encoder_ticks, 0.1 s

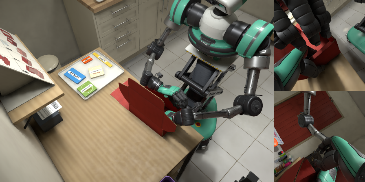R joints 38 12 -34 92 100 -67 -86, 448 118 943, 12 75 -65, -39 64 66, 26, tips 15 26 124, 21 67 126, 4 67 126, -13 68 122, -28 70 110. L joints 51 29 -39 85 73 -91 -59, 513 123 834, 0 13 -99, 6 99 13, 3, tips 18 -36 124, 22 -55 121, 4 -53 120, -11 -51 114, -24 -47 104. Torso joints 233. Base. Camera 965 362 1785, -41 -44 -80, -71 70 -3
2483,2186,1665,3099,3186,1284,1072,26,15,26,124,21,67,126,4,67,126,-13,68,122,-28,70,110,2632,2382,1609,3015,2882,1018,1381,3,18,-36,124,22,-55,121,4,-53,120,-11,-51,114,-24,-47,104,233,0,0,2048

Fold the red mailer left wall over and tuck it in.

2500,2184,1630,3080,3200,1319,1056,26,15,26,125,21,67,126,4,67,126,-13,67,122,-28,70,110,2627,2383,1608,3013,2878,1026,1380,0,19,-67,109,21,-47,118,5,-47,117,-11,-46,112,-21,-43,101,233,0,0,2048
